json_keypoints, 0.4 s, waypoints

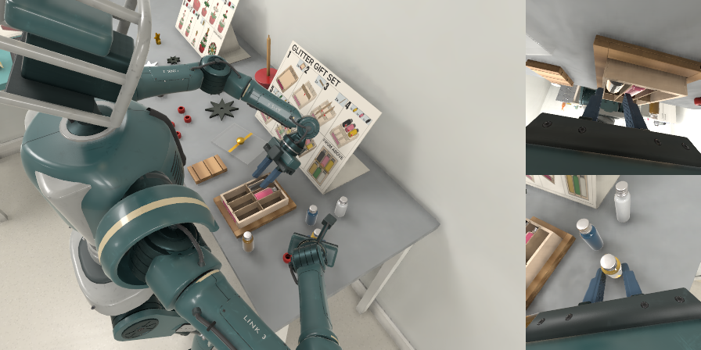R 401 -217 39, 50 42 -76, 64 -76 0, 29. L 376 29 59, -75 0 -66, 0 -100 0, 35. Base. Camera 55 -528 868, 32 54 -78, 86 -51 0
{"right": {"points": [341.7, -267.6, 129.9, 385.4, -198.1, 39.0, 417.2, -235.8, 38.8]}, "left": {"points": [466.0, 29.0, 137.4, 375.6, 1.2, 58.5, 375.4, 56.5, 58.6]}, "base": [0.0, 0.0, 0.000]}

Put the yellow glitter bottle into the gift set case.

{"right": {"points": [345.9, -248.3, 161.6, 384.4, -186.2, 63.9, 411.3, -221.1, 62.3]}, "left": {"points": [457.8, 50.9, 161.4, 373.4, 12.3, 76.3, 368.6, 88.4, 80.9]}, "base": [-0.1, 0.2, 0.000]}
